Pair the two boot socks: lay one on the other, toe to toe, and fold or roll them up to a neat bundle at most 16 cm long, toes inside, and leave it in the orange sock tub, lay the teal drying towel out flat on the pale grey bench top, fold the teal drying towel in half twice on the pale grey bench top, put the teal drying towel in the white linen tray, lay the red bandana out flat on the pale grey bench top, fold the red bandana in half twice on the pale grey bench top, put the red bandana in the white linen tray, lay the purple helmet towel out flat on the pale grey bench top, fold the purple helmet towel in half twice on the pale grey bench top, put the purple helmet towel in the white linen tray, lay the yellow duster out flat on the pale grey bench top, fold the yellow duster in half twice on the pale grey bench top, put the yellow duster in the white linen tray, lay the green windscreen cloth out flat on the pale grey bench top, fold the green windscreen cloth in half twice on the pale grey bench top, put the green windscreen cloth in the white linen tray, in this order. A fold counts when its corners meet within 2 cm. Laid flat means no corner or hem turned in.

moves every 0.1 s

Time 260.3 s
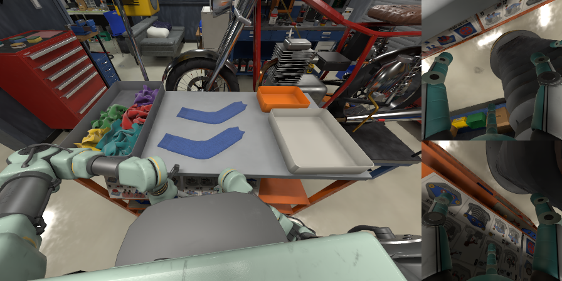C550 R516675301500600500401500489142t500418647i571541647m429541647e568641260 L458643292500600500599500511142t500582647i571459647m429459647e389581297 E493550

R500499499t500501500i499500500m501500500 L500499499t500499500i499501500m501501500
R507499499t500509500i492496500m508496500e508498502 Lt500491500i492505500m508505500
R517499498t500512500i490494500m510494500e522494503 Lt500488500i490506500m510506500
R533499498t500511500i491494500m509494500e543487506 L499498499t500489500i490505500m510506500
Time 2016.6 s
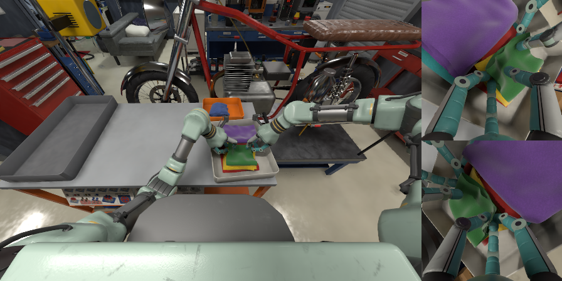C552 R544638345451587499586548519001t500490648i505506647m497506646e613550301 L517638345553584511583451474022t500533646i510494647m490494647e453625288 E500552

hold
Rt500513493i490491492m509490492
Rt500495499i505500500m494499500
hold
Rt500495499
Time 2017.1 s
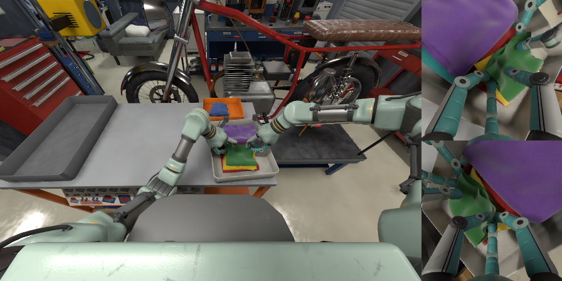C552 R544638345451587499586548519006t500486647i509506647m493505646e613550301 L517638345553584511583451474022t500533646i510494647m490494647e453625288 E500552

Rt500495499m496500500
Rt500495499
Rt500495499
Rt500494499
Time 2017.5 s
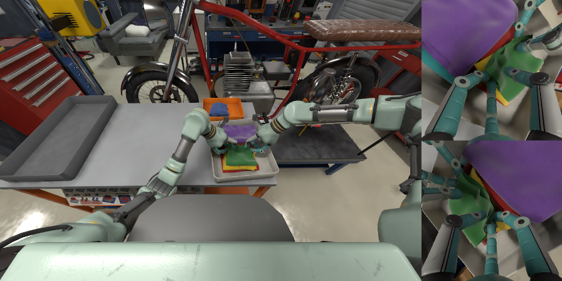C552 R544638345451587499586548519013t500480646i510506647m490505646e613550301 L517638345553584511583451474022t500533646i510494647m490494647e453625288 E500552

Rt500493500
Rt500492501
Rt500491501
Rt500492501
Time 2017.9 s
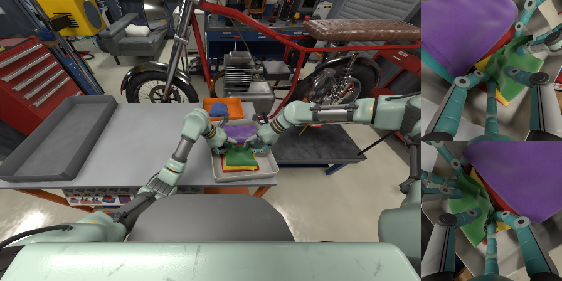C552 R544638345451587499586548519018t500472647i510506647m490505646e613550301 L517638345553584511583451474022t500533646i510494647m490494647e453625288 E500552

hold
hold
R502498500499501499500 L497498500
R504498501499502497500e499503501 L494498500500500501500
R508498501498502495500e498501502 L490498501
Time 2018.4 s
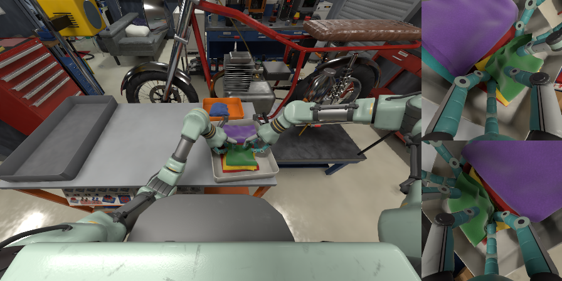C552 R545637346452588499586547518022t500466647i510506647m490505646e613550301 L516638345553584511583451474022t500533646i510494647m490494647e453625289 E500552

R510498501498502493500e498500502 L488499500500499501500
R512497500498502492500e498499502 L486498500501499501500
R511496500498503492500e498497502 L486497499e495500499
R511494500499503492500e498496501 L486495499502499502500e493501502
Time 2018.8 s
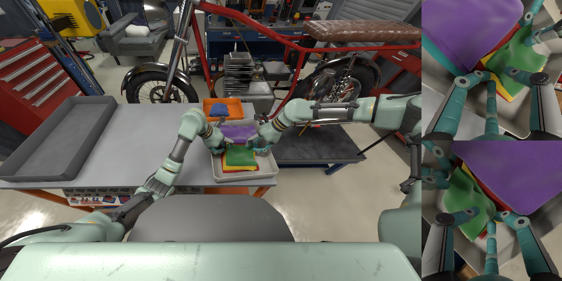C552 R549638346459591498590541515022t500466647i510506647m490505646e614550301 L512638345552585512584452475022t500533646i510494647m490494647e450626288 E500552

R510492500500503492500e499493500 L487493499503499502500
R509490499e501494499 L488490499504499501500
R507488498501501497500 L489488498505500500500e493501500
R506486498502500500500 L491486498506501499500e494499499
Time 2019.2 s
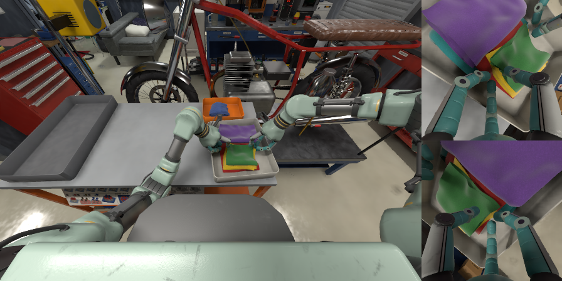C552 R552635346465594499593535512022t500466647i510506647m490505646e614547300 L509635346550585516585454474022t500533646i510494647m490494647e448626288 E500552

R504487499 L492488497506501499500
R503486498502499502500 L494487497506501499500
R502484499 L495486498505500500500
R501487498 L496487499504500500500
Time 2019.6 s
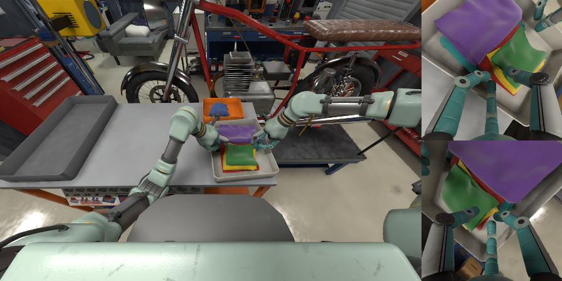C552 R554631346464593500592536514022t500466647i510506647m490505646e617546298 L507631345551583521584456470022t500533646i510494647m490494647e445626288 E500552

R500490498501500501500 L497490499503500500500
R499493498 L497493499
hold
hold
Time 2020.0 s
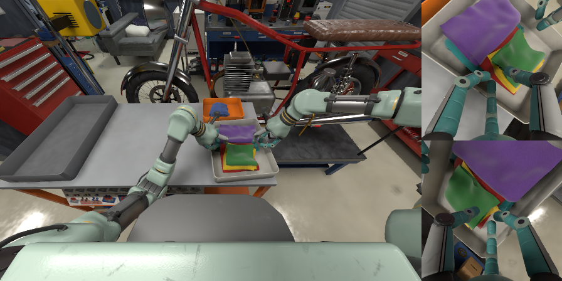C552 R554628346463593501592537514022t500466647i510506647m490505646e618545296 L506629346551583523584456469022t500533646i510494647m490494647e444626289 E500552

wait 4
R498498499
hold
hold
R499495499502496500500t500503500i516509500m483510501 L499495498501501499500t500497500i517490500m483491500
R499491499503492501500t500495500i523513500m476514501 L498492498502501498500t500506500i524486500m476487500
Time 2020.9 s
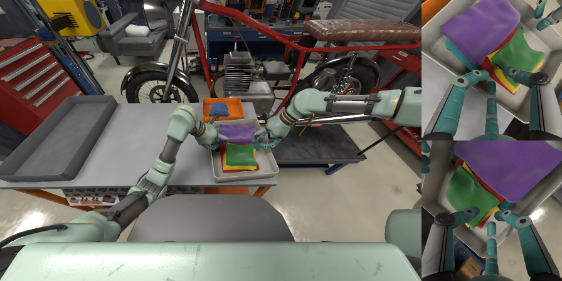C552 R554628346463593501592537516031t500468647i516510647m484509647e618545296 L506629345552582523584456468031t500532646i516491647m484490647e444626289 E500552

R499485499506486502500t500486499i528516499m471517500 L496487499504502498500t500515500i529483499m471484499
R500481498507482502500t500484500i521512500m479512500 L493485500505502497500t500516500i521488499m479488499
R500478498508480502500 L491483500505503497500e496499502
R500477497508479503500t500496500 L489483500505503496500m495497500
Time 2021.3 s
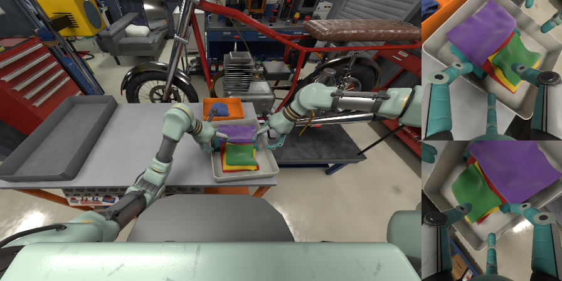C552 R554622346460592501586537536079t500452647i540523647m459523647e619544295 L504624346555580526582455464079t500548646i541476646m459477646e442625290 E500552

R500477497508478503500 L488484501505503496500i502499500
R501478497508478503500 L486486502506503496500
R501479496509478503500 L483488503506504496500
R500480495509479503500 L479489504506505495500
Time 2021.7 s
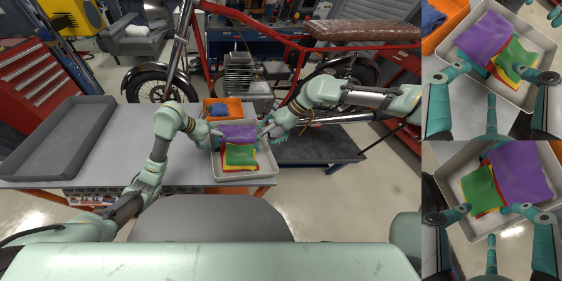C552 R554616346457591499575535557080t500452647i541524647m458524647e621544292 L501620347559576528579454459081t500549646i542476646m458476647e440626289 E500552

R500481494509479503500 L475489506505506494500
R500481494508479503500 L471490508505506493500e484501497
R501481493508478503500 L467491509505506493500e484500497
R501481492508478503500 L465493510506506493500e484501496
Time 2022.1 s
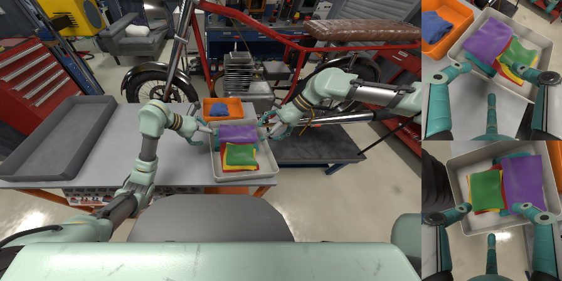C552 R555610344455589498557531576080t500452647i541524647m458524647e623544290 L493617349566570528573452451081t500549646i542476646m458476647e434626288 E500552

R501482492510480503500 L464496511505507493500e482499497
R501483491512481502500 L464499511503507493500e482498498
R500482490515483503500 L463500511502508493500e481495501
R500482489516484503500 L463501511501508493500e481493503
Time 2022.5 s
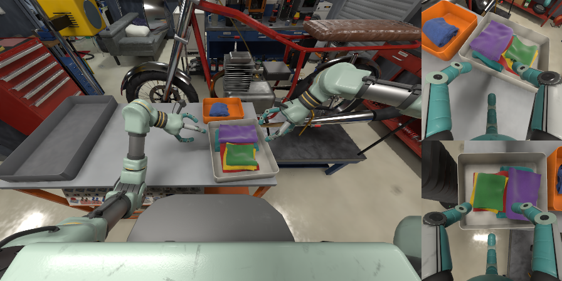C552 R556604341452588500536520591080t500452647i541524647m458524647e626544286 L480617354574563525563448443081t500549646i542476646m458476647e427626287 E500552

R501483489517485503500 L462502512501509492500e480491505
R501485488517485503500 L462502513500509492500e481490507
R501488489514487503500 L467503511500507493500
R500490491511490502500 L474502509500505495500
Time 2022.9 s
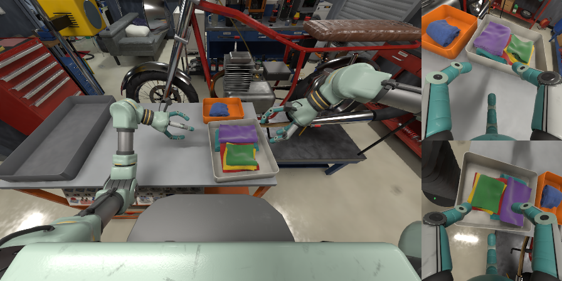C552 R556600338449586507522505598080t500452647i541524647m458524647e630545280 L470618358580557518554444437081t500549646i542476646m458476647e421623289 E500552

R500493494 L484501505
hold
hold
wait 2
R500496496502499500500t500492500i508504500m493504500 L495496496502500500500t500508500i507496500m493496500
